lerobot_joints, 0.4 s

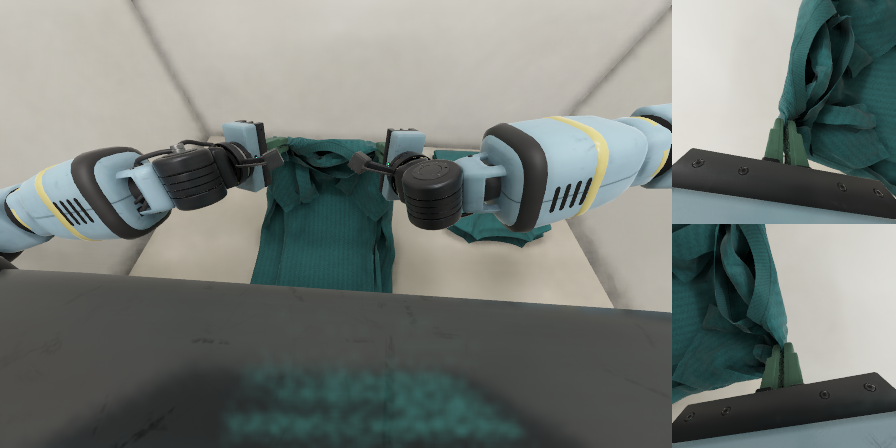R joints 118 31 -112 128 -164 76 20, 524 -64 1063, 89 21 -40, 41 0 91, 3. L joints 83 54 -75 132 16 -59 -13, 524 146 1064, 86 -34 -38, -41 1 -91, 4. Torso joints 469. Base. Camera 142 5 1374, 53 4 -85, 7 -100 0
{"right_j1.pos": 117.8, "right_j2.pos": 31.1, "right_j3.pos": -112.5, "right_j4.pos": 127.9, "right_j5.pos": -164.0, "right_j6.pos": 76.3, "right_j7.pos": 20.2, "right_grip.pos": 3, "left_j1.pos": 82.6, "left_j2.pos": 54.4, "left_j3.pos": -74.5, "left_j4.pos": 132.5, "left_j5.pos": 15.7, "left_j6.pos": -59.4, "left_j7.pos": -13.3, "left_grip.pos": 4, "t1.pos": 469.2, "forward.pos": 0.0, "left.pos": 0.0, "turn_left.pos": 0.0}

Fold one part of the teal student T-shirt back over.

{"right_j1.pos": 118.7, "right_j2.pos": 30.8, "right_j3.pos": -113.0, "right_j4.pos": 129.2, "right_j5.pos": -163.9, "right_j6.pos": 77.3, "right_j7.pos": 21.1, "right_grip.pos": 0, "left_j1.pos": 82.6, "left_j2.pos": 54.7, "left_j3.pos": -74.4, "left_j4.pos": 133.8, "left_j5.pos": 15.3, "left_j6.pos": -60.3, "left_j7.pos": -13.0, "left_grip.pos": 0, "t1.pos": 468.2, "forward.pos": 5.2, "left.pos": 0.1, "turn_left.pos": 0.0}
